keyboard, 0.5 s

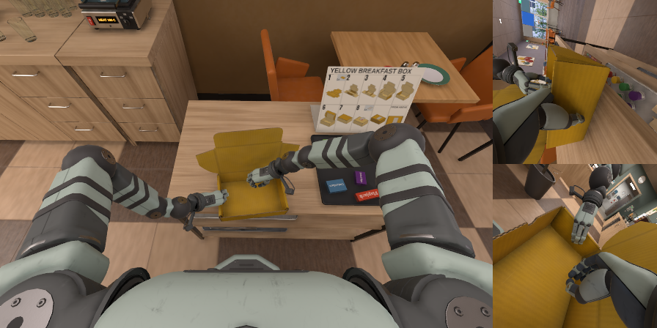R 52 743 328, 0 100 1, -100 0 5, 7, tips 15 38 98, 17 54 103, 4 61 103, -10 68 102. L -114 780 291, 1 86 51, -99 8 -11, 3, tips 13 -40 104, 14 -56 104, 2 -57 104, -11 -58 102. Base. Head 0 60. Camera 1552, 0 87 50, 100 0 0

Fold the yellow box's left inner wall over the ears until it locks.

R> d66 r41 s27 i13 q6 z24 thumb -4 -35 16 index 1 16 6 middle 0 8 4 ring 0 -4 0 L> d1 r4 s1 x3 ring 0 -1 1
